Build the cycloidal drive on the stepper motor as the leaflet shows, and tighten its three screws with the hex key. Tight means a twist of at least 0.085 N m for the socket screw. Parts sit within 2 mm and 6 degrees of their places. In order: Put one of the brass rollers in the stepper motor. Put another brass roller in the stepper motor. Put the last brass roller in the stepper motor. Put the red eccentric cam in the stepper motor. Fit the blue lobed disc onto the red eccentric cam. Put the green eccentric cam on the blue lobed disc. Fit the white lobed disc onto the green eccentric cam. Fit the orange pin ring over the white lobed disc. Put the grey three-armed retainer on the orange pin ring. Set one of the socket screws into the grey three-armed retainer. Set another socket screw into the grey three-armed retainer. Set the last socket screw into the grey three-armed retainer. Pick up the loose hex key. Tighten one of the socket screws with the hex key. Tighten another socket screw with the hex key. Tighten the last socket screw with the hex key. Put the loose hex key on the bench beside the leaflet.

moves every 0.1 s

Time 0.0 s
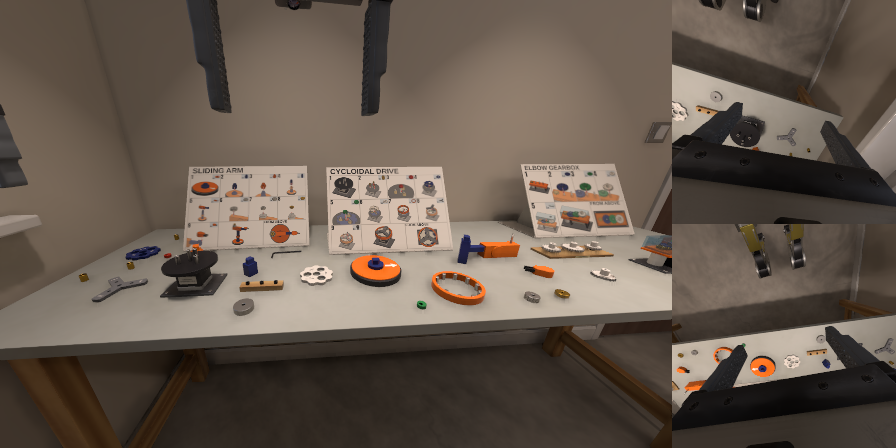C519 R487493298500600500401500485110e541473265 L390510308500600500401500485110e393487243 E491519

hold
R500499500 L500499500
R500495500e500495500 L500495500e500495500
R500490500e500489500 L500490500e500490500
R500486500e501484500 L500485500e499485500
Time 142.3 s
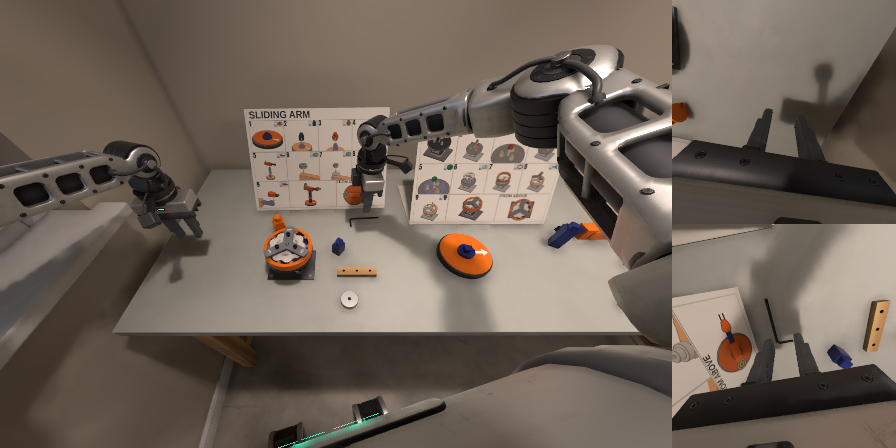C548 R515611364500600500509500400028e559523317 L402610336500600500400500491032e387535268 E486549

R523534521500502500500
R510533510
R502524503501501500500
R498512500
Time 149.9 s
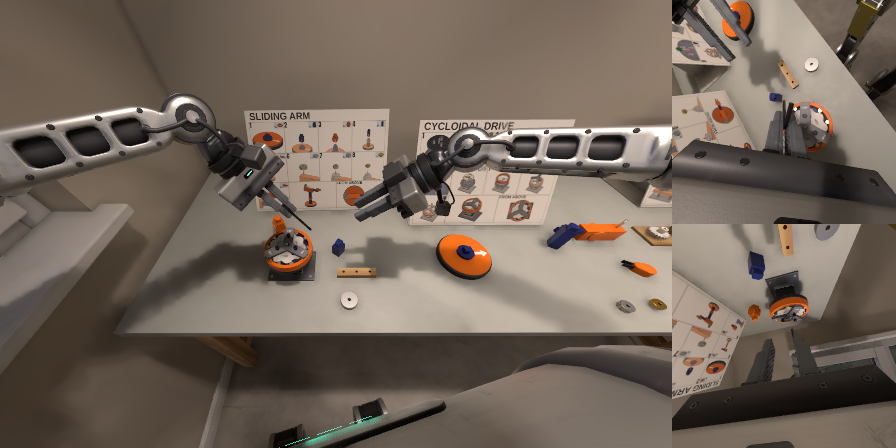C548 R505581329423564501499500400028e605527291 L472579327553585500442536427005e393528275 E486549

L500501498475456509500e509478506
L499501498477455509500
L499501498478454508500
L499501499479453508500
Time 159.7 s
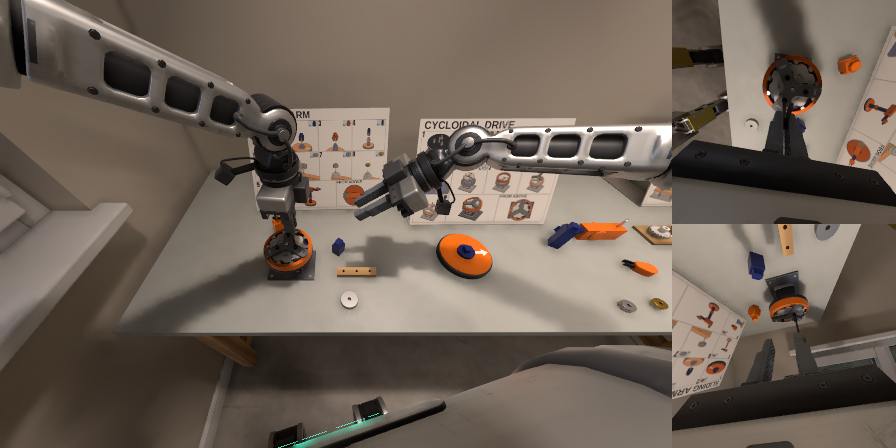C548 R505580329423564501499500400028e605527290 L471588323499600500510500599005e426494282 E486549

L500503500
L500503500
L500503500500504500500
L500502499500523500500
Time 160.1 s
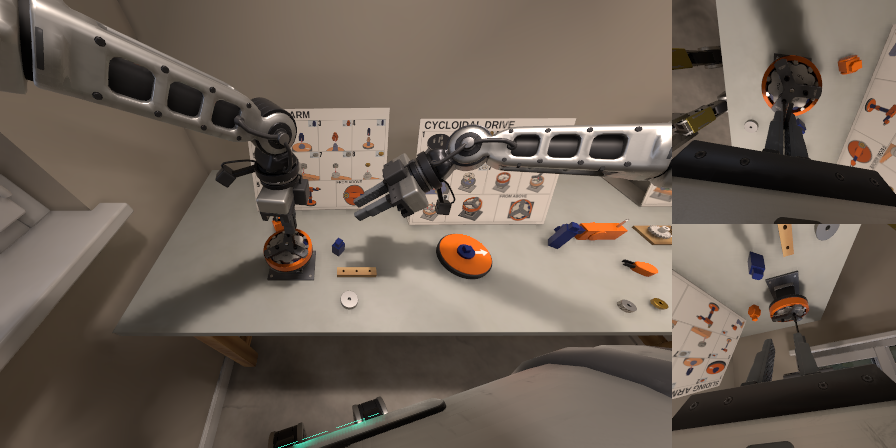C548 R505580329423564501499500400028e605527291 L470589323499600500513500599005e426495282 E486549

L500500499500543500500
L500500499500552500500
L500500500499553500500
L500500500499553500500
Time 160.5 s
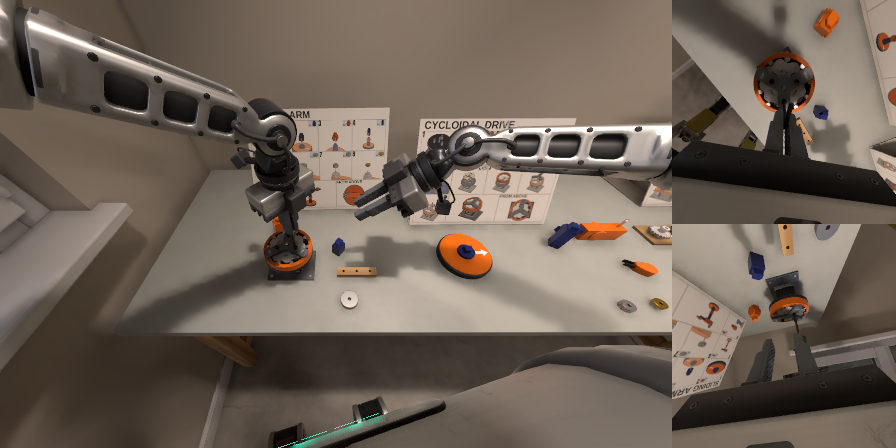C548 R505580329423564501499500400028e605527290 L471589323499600500575500566005e422499283 E486549

L500501500500554499500
L500501499500554499500
L500501500500553500500
L500500500499553500500
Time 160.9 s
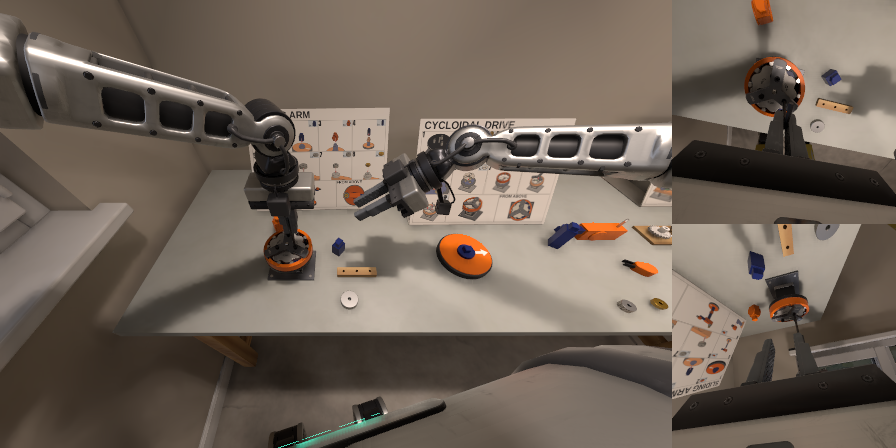C548 R505580329423564501499500400028e606527290 L471589323500600501600500492005e418504284 E486549

L500500500499554500500
L500500500500554499500
L500501500500554499500e495506500
L500501500500554500500
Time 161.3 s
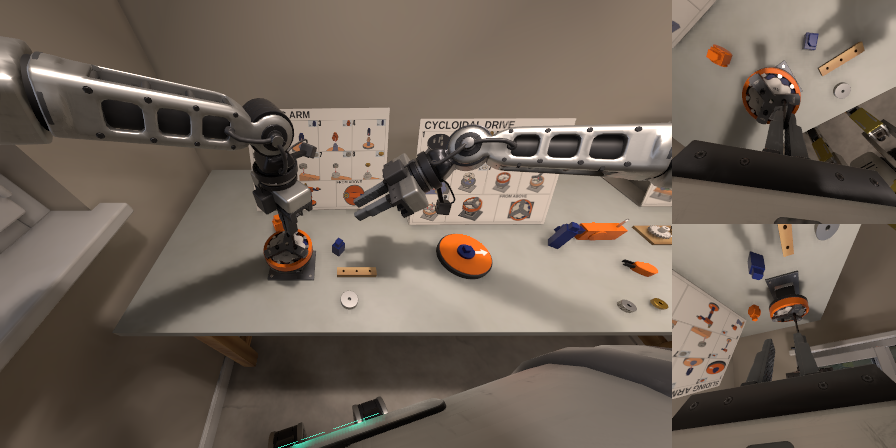C548 R505580329423564501499500400028e606527290 L470589323500600500562500422005e415508284 E486549

L500501500500554500500
L500501500500554500500
L500500500500553500500
L500500500499553500500
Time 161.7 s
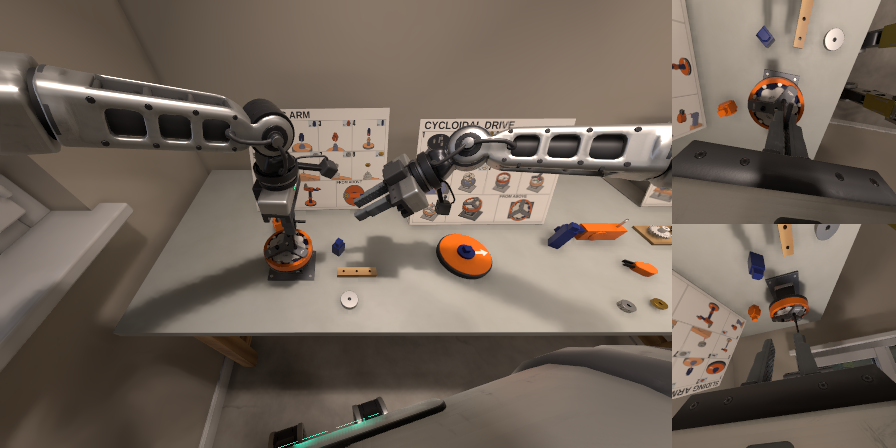C548 R505581329423564501499500400028e605527290 L470589323500600500486500401005e413512285 E486549

L500501500499554500500
L500501500500554499500e498504500
L500501500500554499500
L501501500500554500500
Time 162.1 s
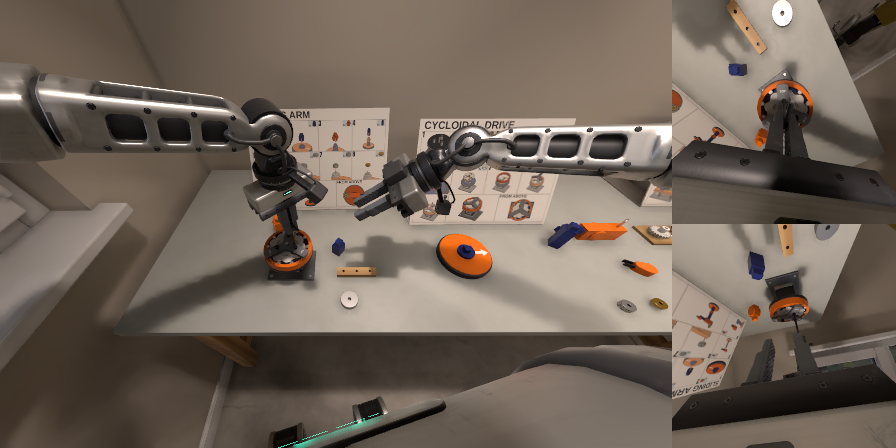C548 R505580329423564501499500400028e605527291 L470589323501600500418501442005e412514285 E486549

L501500500500554500500
L501500500499554500500
L501501500499554500500
L501500500500554500500
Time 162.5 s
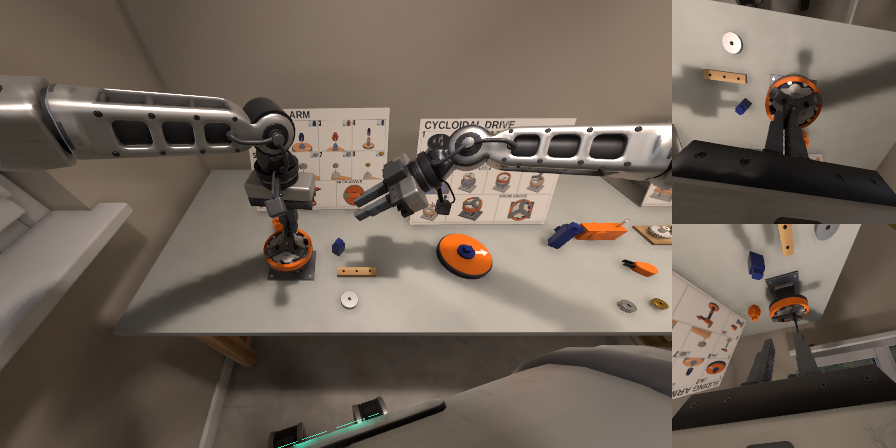C548 R505580329423564501499500400028e605527290 L470589324500600499400500510005e412517285 E486549

L500500499500550500500e500500500
L500499500500531500500
L500498500500511500500
L500496500
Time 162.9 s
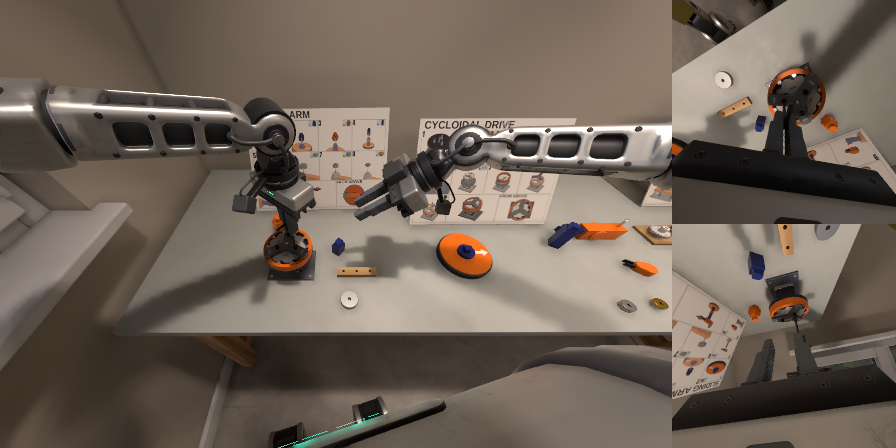C548 R505580329423564501499500400028e605527290 L471589323499600500422500563005e412517285 E486549

L500495500500496500500
L500496500500477500500
L500499500500457500500
L500500500500448500500
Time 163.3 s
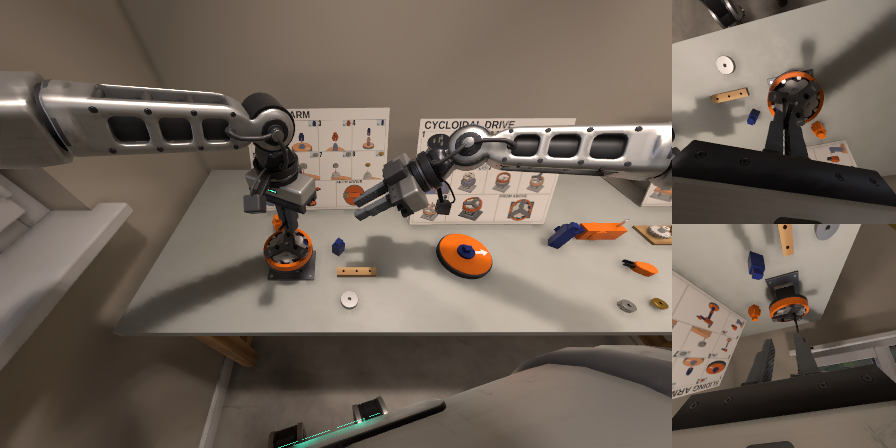C548 R505580329423564501499500400028e605527290 L471587323500600500406500534005e412516285 E486549

L500500500500446500500
L499500500500446500500
L499500500500446500500e501492499
L500500500500446500500
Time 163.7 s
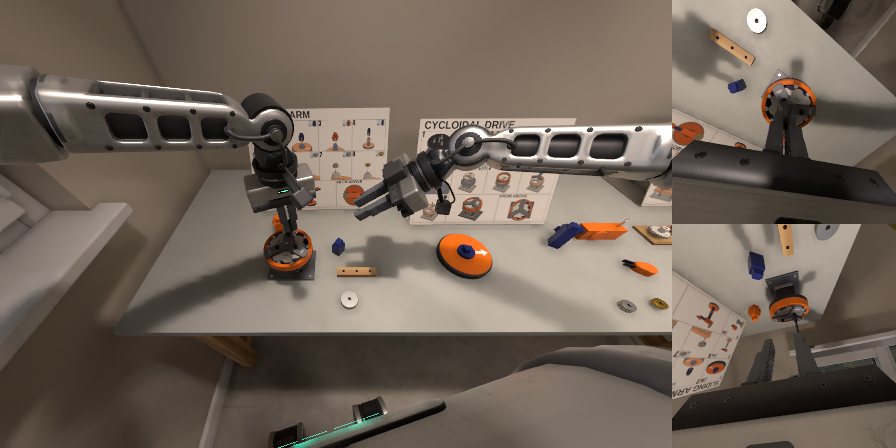C548 R505580329423564501499500400028e606527290 L470588323500600499411500455005e412514285 E486549

L500500500500446500500
L500500499500446500500
L500500499500446500500
L500500500500446500500e503491499
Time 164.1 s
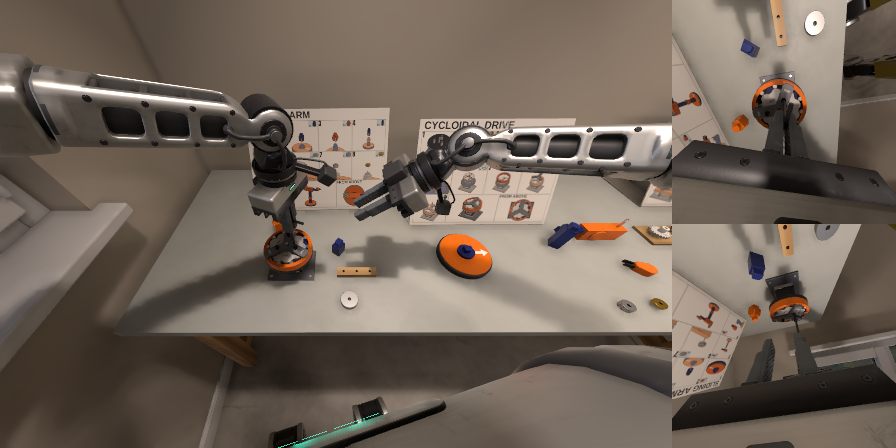C548 R505581329423564501499500400028e605527291 L470588323500600500472500404005e413512284 E486549

L500500500500446500500
L500500500500446500500
L500500499500446500500
L500499500500446501500e506489499
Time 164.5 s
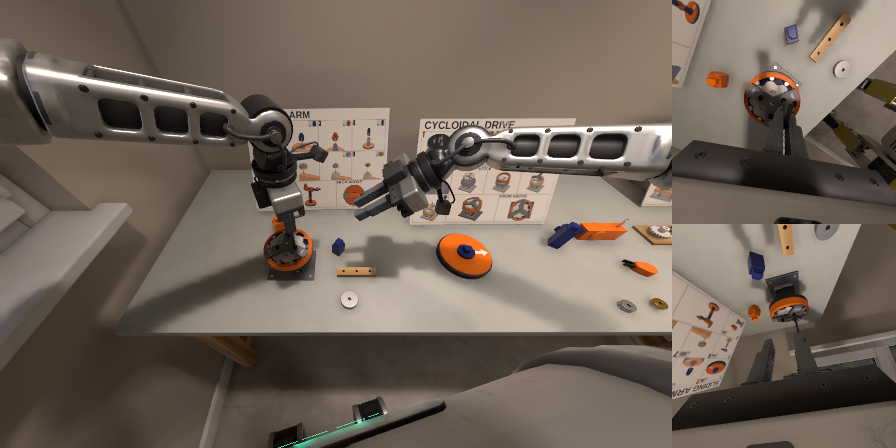C548 R505580329423564501499500400028e605527290 L470588323501600500551500414005e414508284 E486549

L500499500500446501500
L500500500500446500500
L500500500500446500500
L500500500500446500500
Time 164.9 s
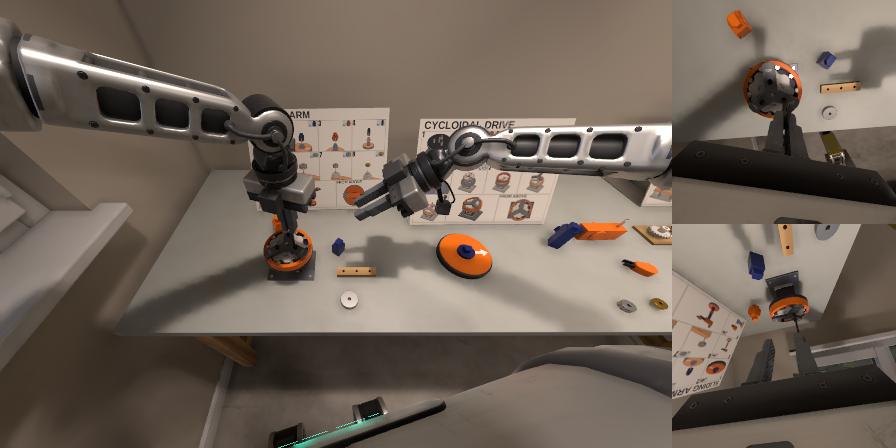C548 R505580329423564501499500400028e606527291 L470588323500600500598500478005e417504284 E486549

L501500500500446500500e510488499
L501500500500447500500
L500499501500446501500
L500500500500446501500
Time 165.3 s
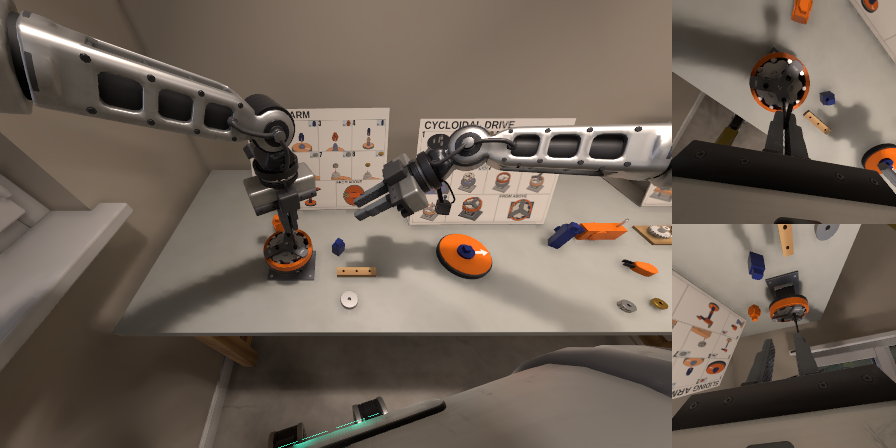C548 R505580329423564501499500400028e605527291 L471587323500600500583500556005e421499283 E486549

L500500500500446500500
L500500500500446500500
L500500500500450500500
L500500500500469500500
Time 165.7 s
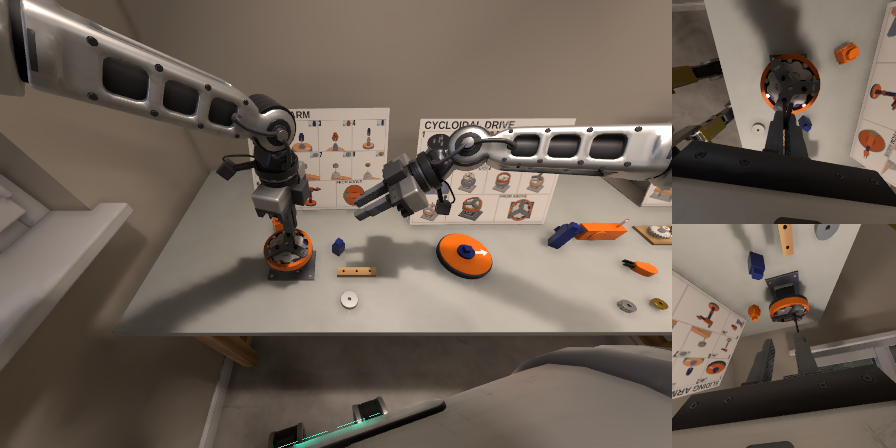C548 R505580329423564501499500400028e605527290 L471588323500600500518500598005e425495282 E486549

L500500500500489500500
hold
hold
hold
L500501499
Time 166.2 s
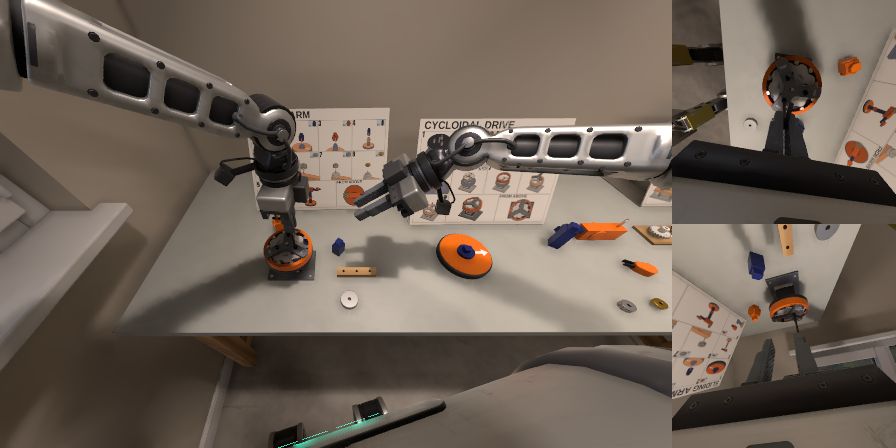C548 R505580329423564501499500400028e605527290 L471588323500600500508500600005e426494282 E486549

L500502499
L500503500
L500503500
L500503500500504500500
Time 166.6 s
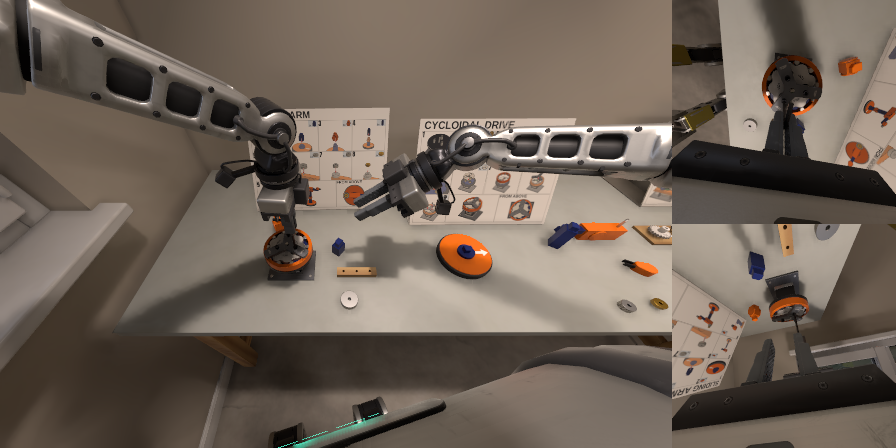C548 R505580329423564501499500400028e605527290 L471589323500600500509500600005e426495282 E486549

L500502500500523500500
L500501500500543500500
L500500499500552500500
L500500499500553500500
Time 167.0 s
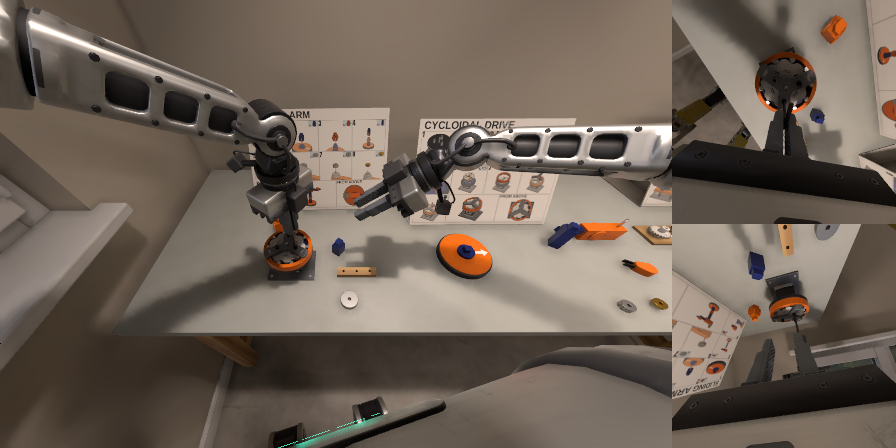C548 R505580329423564501499500400028e605527290 L471589323499600501566500575005e423498283 E486549

L500500500499554500500
L500500500499554500500e493510502
L500500500500554499500
L500501499500554499500
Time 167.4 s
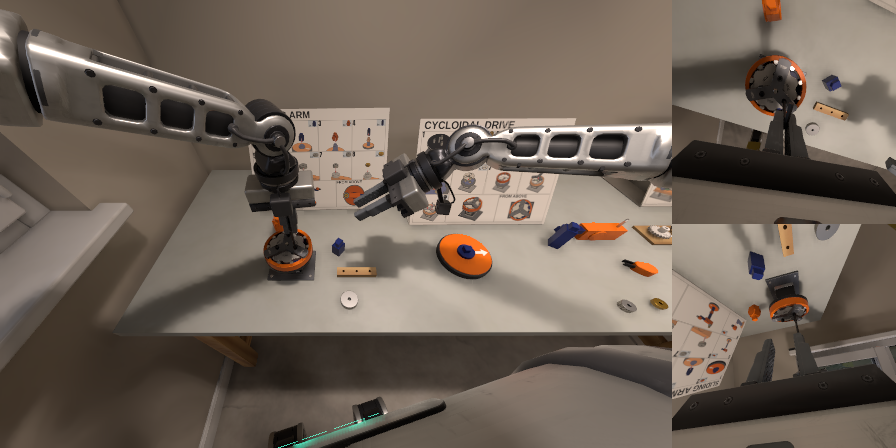C548 R505580329423564501499500400028e605527290 L470589323500600501600500503005e419503284 E486549

L500501500500554500500
L500501500500554500500
L500500500500554500500
L500500500500554500500e496508501
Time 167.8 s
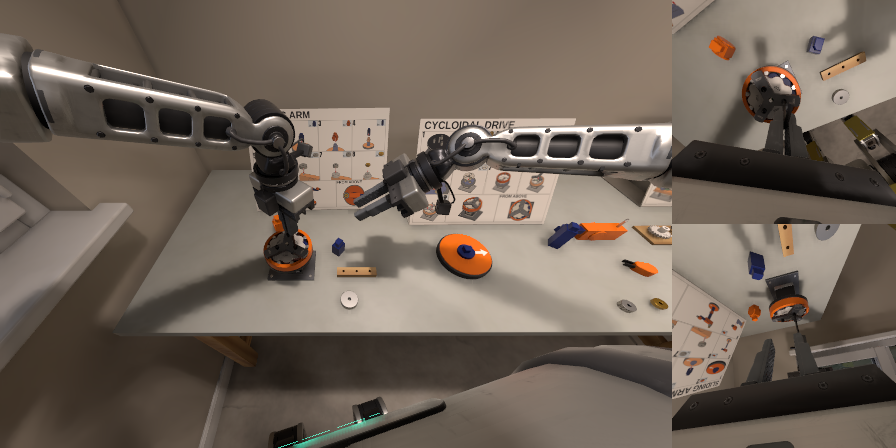C548 R505580329423564501499500400028e605527290 L470589323500600501577501437005e416508284 E486549

L500500500499554500500
L500500500499554500500
L500501500500553499500
L500501500500554499500e497505500
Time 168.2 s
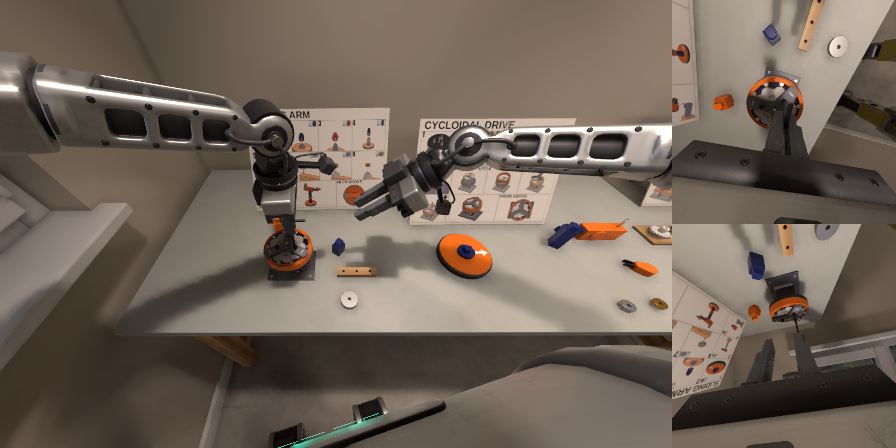C548 R505580329423564501499500400028e605527291 L470589323500600500497500400005e414511285 E486549

L500500500500554500500
L500500500499554500500
L500500500499554500500
L500500500500554500500
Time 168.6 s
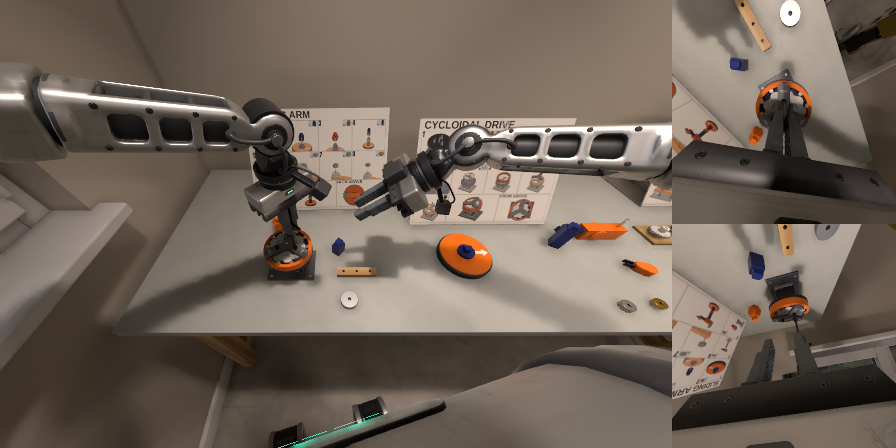C548 R505580329423564501499500400028e605527290 L470589323500600500425500434005e413514285 E486549

L501500500500554500500
L501501500500554500500e500505501
L501500500499554500500
L500500500499554500500
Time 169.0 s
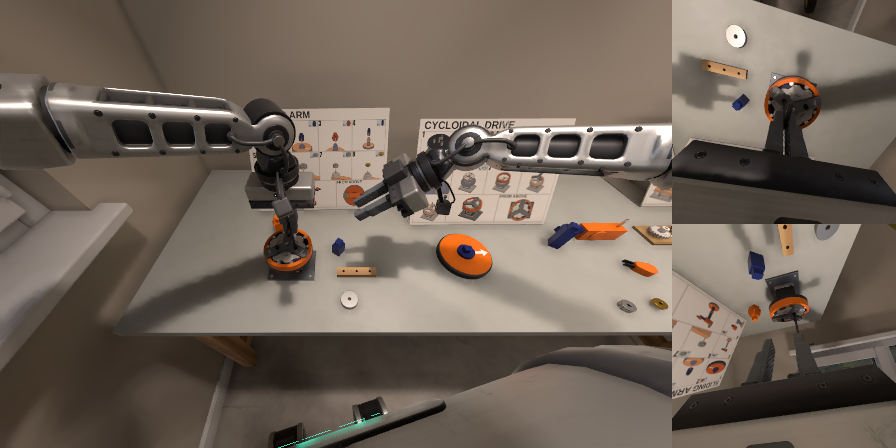C548 R505580329423564501499500400028e605527290 L471589324500600499400500509005e412516285 E486549

L500500500500554500500
L500500499500550499500
L500500500500531500500e500500500
L500498500500511500500
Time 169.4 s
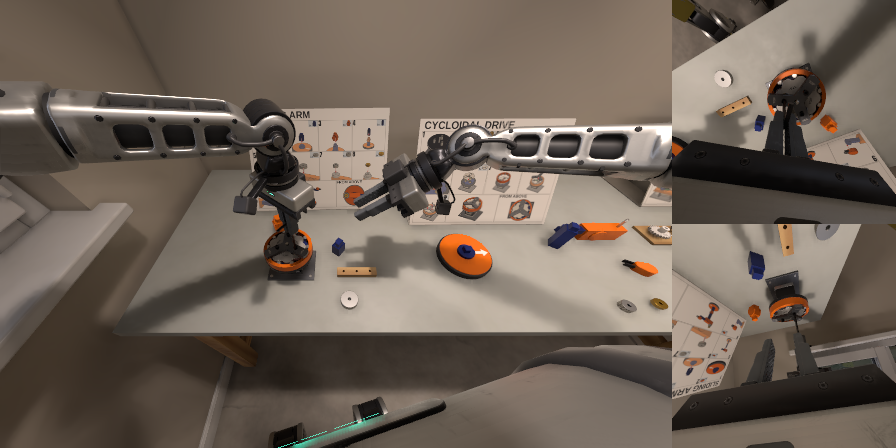C548 R505580329423564501499500400028e606527290 L471589323500600500422500562005e412518285 E486549

L500496500
L500495500500496500500
L500496500500477500500
L500499500500457500500
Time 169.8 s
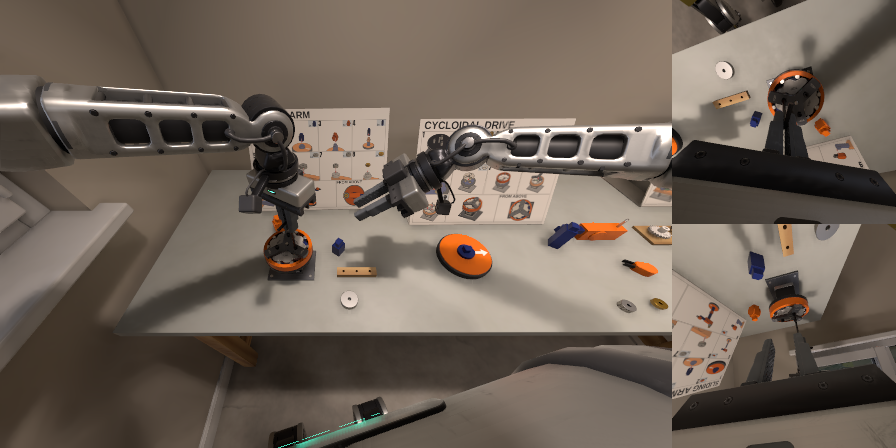C548 R505580329423564501499500400028e605527291 L470588324500600500409500542005e412517285 E486549

L500500500500448500500
L500500500500447500500e503492500
L500500500500446500500
L500500500500446500500
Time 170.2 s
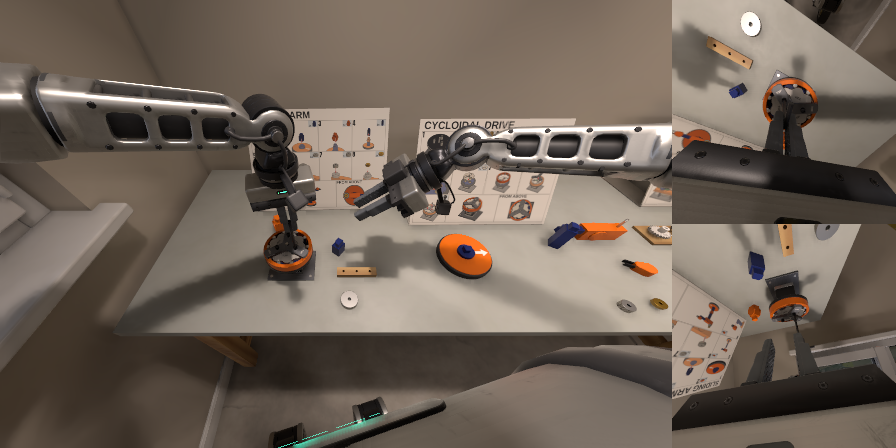C548 R505581329423564501499500400028e605527291 L470588324500600500407500464005e413514285 E486549

L500500499500446500500
L500500499500446500500
L500500500500446500500e502492499
L499500500500446500500
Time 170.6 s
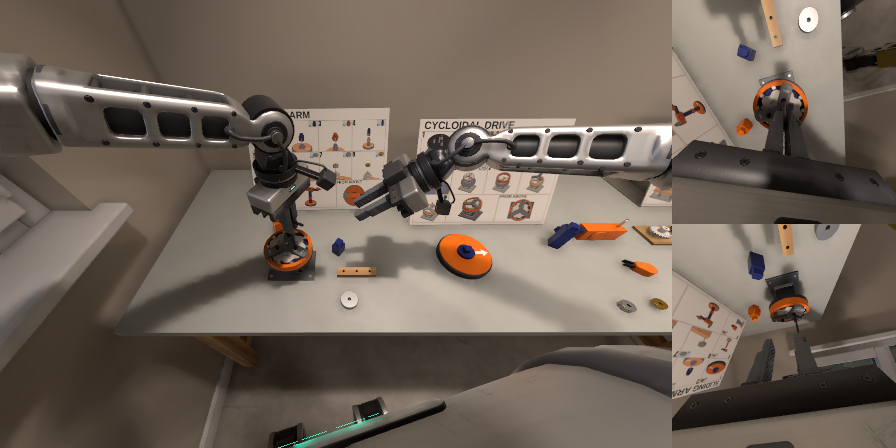C548 R505581329423564501499500400028e605527290 L470588323500600500463500407005e413512285 E486549

L499500500500446500500
L500500499500446500500
L500499500500446500500e504490499
L500500500500446500500
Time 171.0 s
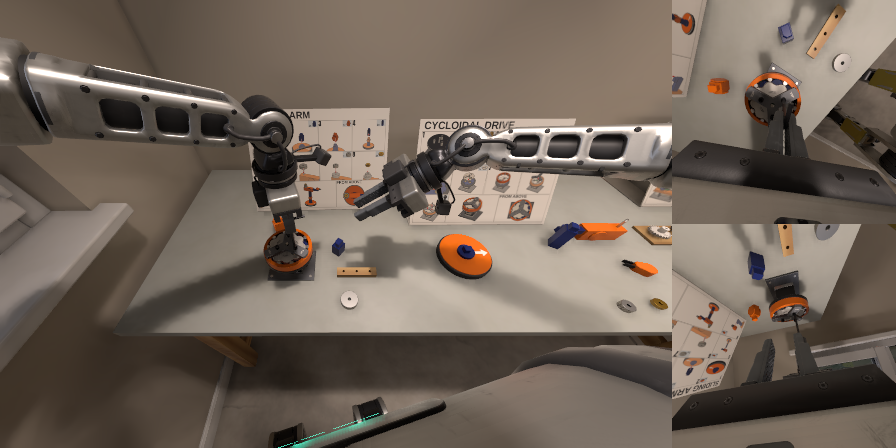C548 R505581329423564501499500400028e605527290 L470588323500600500542500409005e414509284 E486549

L500500500501446500500
L500500499500446500500
L501499500500446500500
L500500500500446500500e508489499
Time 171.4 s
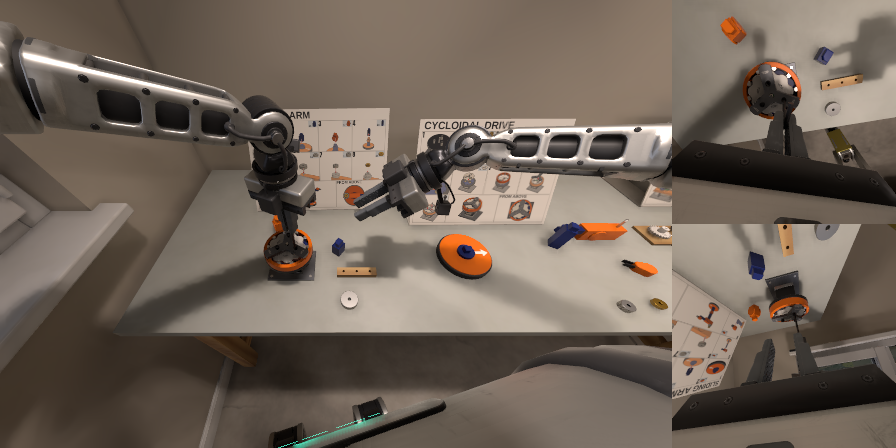C548 R505581329423564501499500400028e605527291 L471588323500600500595500469005e416505284 E486549

L500500500500446500500
L501500500500446500500
L501500500500446500500
L500500500500446500500
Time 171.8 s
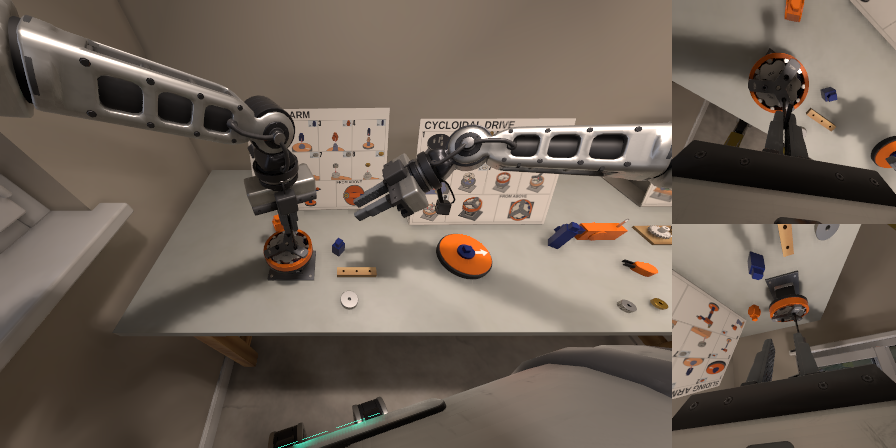C548 R505580329423564501499500400028e605527290 L471588323500600501588500548005e420501283 E486549

L500499500500446500500
L500500500499446500500e513488498
L500500501499446500500
L500500501500450501500
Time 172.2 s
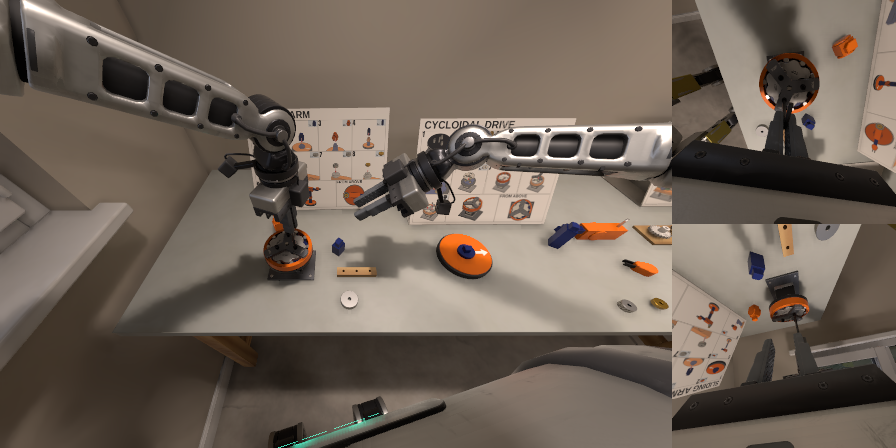C548 R505580329423564501499500400028e605527290 L471588323500600500526500597005e425495282 E486549

L500500500500469501500
L500499500500489500500
hold
hold
